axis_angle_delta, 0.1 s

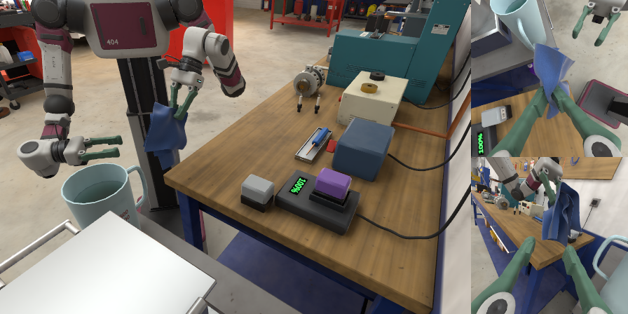R 420 -51 1008, 0 100 0, 100 0 0, 50. L 419 134 1091, 41 -39 -82, -74 -67 -5, 3. Camera 1132 157 1453, -79 16 -59, 20 98 0

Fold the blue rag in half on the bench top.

right position: -0.2 0.8 -0.3; rotation: 0.31 -0.06 -0.95 1.6; gripper: 4.0
left position: 0.0 0.0 0.0; gripper: 0.1
